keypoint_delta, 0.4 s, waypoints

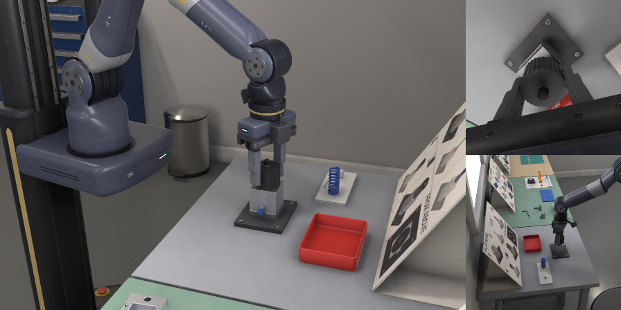R 57 480 995, 0 100 0, 76 0 65, 51. Base. Camera 1423, -1 40 92, 100 2 0

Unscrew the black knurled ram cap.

R500498500552500485446501515 B500500500
